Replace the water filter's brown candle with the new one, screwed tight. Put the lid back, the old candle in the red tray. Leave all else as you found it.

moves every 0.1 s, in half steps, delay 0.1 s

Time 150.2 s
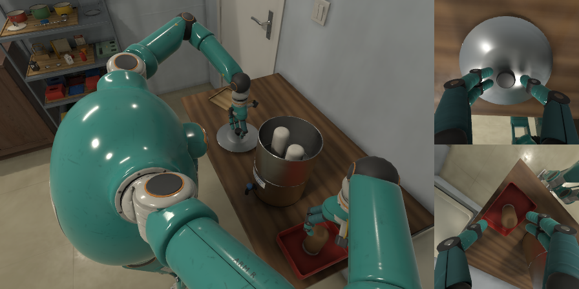C547 R567643310500600500409500541066t500458645i512541647m488541647e532575245 L521679437500600500538500408042t500530645i512471647m488471647e472589484

Lt500495500i500506500m500506500
Lt500495500i500506500m500506500
Lt500495500i500506500m500506500
Lt500495500i500506500m500506500
Lt500495500i500501499m500506499
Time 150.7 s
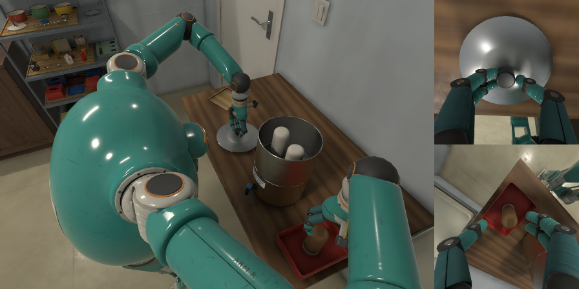C547 R567643310500600500409500541066t500458645i512541647m488541647e532575245 L521679437500600500538500408027t500523645i512479647m488480647e472589484

Lt500497499i500504499m500504499
Lt500489496i500510497m500509497
Lt500485494i500514495m500512495
hold
Lt500485495m500512496
Lt500485494
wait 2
L498494499
L499486497
L499476497
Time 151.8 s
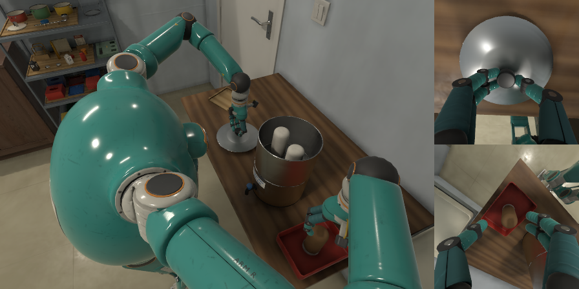C547 R567643310500600500409500541066t500458645i512541647m488541647e532575245 L521677437500600500538500408022t500521645i512481647m488482647e471588484

L498472499
L499464502t500484494i500513496m500512496
L499456502t500482493i500515495m500514495
L498448499t500480491i500517494m500516494
L498444499t500479491
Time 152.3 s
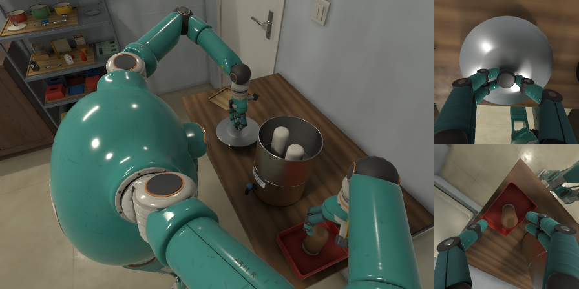C547 R567643310500600500409500541066t500458645i512541647m488541647e532575245 L520668437500600500538500408022t500521645i512481647m488482647e469584484

L503436497e491464497
L503432497i500518494m500516494e491462495
L503428499e489464496
L501430498e488468498
L502430501e488470498
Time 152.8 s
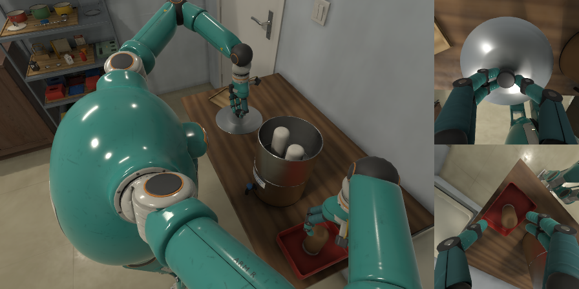C547 R567643310500600500409500541066t500458645i512541647m488541647e532575245 L521648436500600500538500408022t500520645i512481647m488482646e465573484

L501432503e489472496
L499432502e489474496
L500432500e489472494
L498434499e495474492
L500428500e492474493
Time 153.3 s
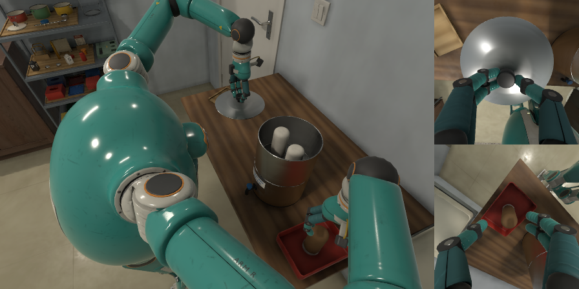C547 R567643310500600500409500541066t500458645i512541647m488541647e532575245 L521630436500600500538500408022t500520645i512481647m488482646e462566483

L502430501e491476495
L502430501e495472490
L502432494
L505432485
L513444469
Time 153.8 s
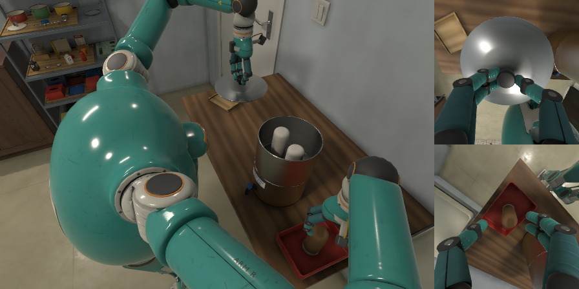C547 R567643310500600500409500541066t500458645i512541647m488541647e532575245 L521611435500600500538500408022t500520645i512481647m488482646e462559480

L523460455
L529478444
L534492440
L535502438
L535506438e549488458
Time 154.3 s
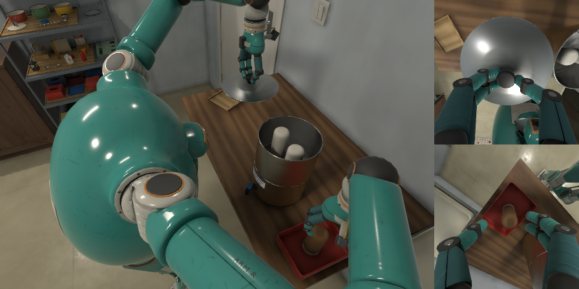C547 R567643310500600500409500541066t500458645i512541647m488541647e532575245 L528605422500600500538500408022t500520645i512481647m488482646e472556473

L534506440
L531504439
L531504439
L531502439
L533502439
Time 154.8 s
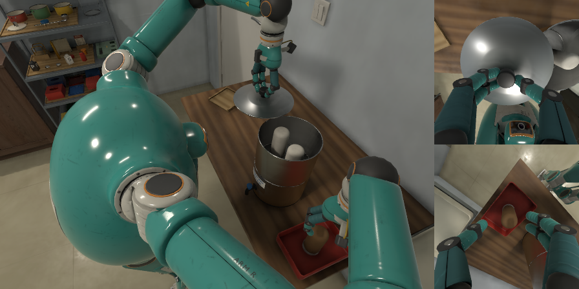C547 R567643310500600500409500541066t500458645i512541647m488541647e532575245 L537607405500600500538500408022t500520645i512481647m488482646e485554461

L535502438
L534502440
L532502441
L529504444
L525504449e524498451
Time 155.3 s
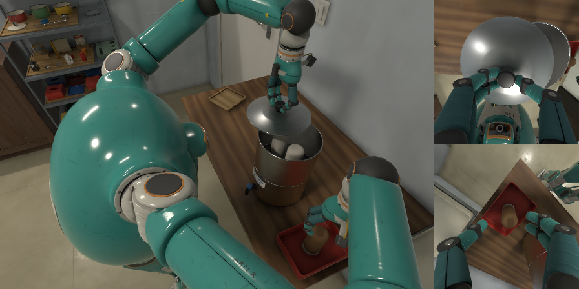C547 R567643310500600500409500541066t500458645i512541647m488541647e532575245 L547608387500600500538500408022t500520645i512481647m488482646e498555443

L523504455e518498456
L521502461
L516500468
L513504477
L508500484
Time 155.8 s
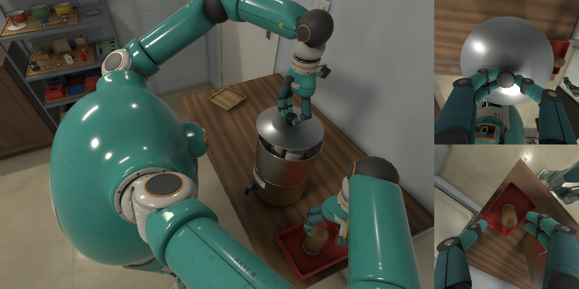C547 R567643310500600500409500541066t500458645i512541647m488541647e532575245 L552609377500600500538500408022t500520645i512481647m488482646e502555434

L505498487
L503498492
hold
L500498500
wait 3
L500502500
L498506499
